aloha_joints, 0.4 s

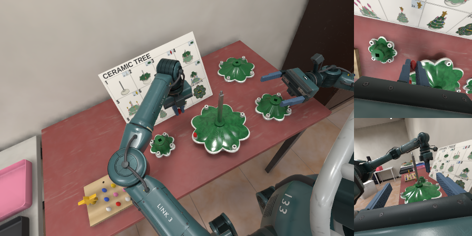R joints 36 79 -42 114 -2 49 -96, 407 -188 997, 17 98 10, 98 -17 0, 110. L joints 104 21 -94 69 -78 96 48, 551 113 930, -1 0 -100, 0 -100 0, 14. Torso joints 258. Base. Camera 128 231 1518, 56 -13 -82, -43 -89 -15
[1.819, 0.368, -1.645, 1.200, -1.353, 1.672, 0.837, 0.13, 0.636, 1.376, -0.731, 1.994, -0.028, 0.856, -1.682, 1.00, 0.258, 0.000, 0.000, 0.000]

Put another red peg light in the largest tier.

[1.804, 0.145, -1.632, 1.050, -1.350, 1.659, 0.911, 0.09, 0.636, 1.376, -0.731, 1.994, -0.029, 0.856, -1.682, 1.00, 0.258, 0.000, 0.000, 0.000]
